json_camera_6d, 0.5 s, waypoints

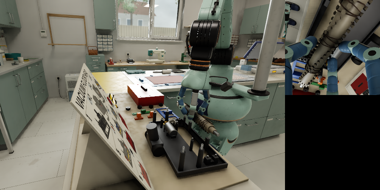R 165 61 515, -6 95 32, -97 2 -24, 36, tips 0 -37 150, 18 10 147, -18 10 147. Base. Camera 353, 2 -94 -33
{"arm": {"position": [0.165, 0.061, 0.515], "rotation": [0.235, 0.325, -0.916, -0.970, 0.019, -0.242], "gripper": 0.036, "thumb": [0.000, -0.037, 0.150], "index": [0.018, 0.010, 0.147], "middle": [-0.018, 0.010, 0.147]}, "base": [0.000, 0.000, 0.000]}

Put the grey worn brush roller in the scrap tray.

{"arm": {"position": [0.100, -0.028, 0.669], "rotation": [0.252, 0.326, -0.911, -0.963, -0.004, -0.268], "gripper": 0.021, "thumb": [0.000, -0.019, 0.146], "index": [0.012, -0.002, 0.143], "middle": [-0.012, -0.001, 0.143]}, "base": [0.000, 0.000, 0.000]}
